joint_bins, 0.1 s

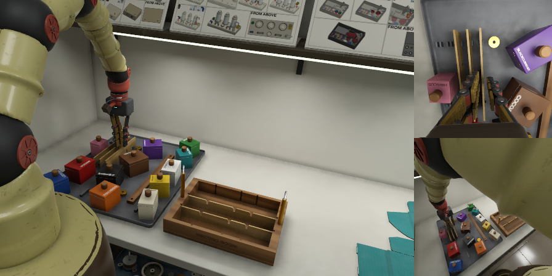R joints -42 41 27 67 1 44 15, 543 473 937, 0 0 -100, 45 -89 -1, 15. Torso joints 344. Base. Camera -55 -549 1545, 65 61 -45, 71 -70 6

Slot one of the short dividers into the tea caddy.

128 129 128 127 128 128 128 30 128 128 128 128
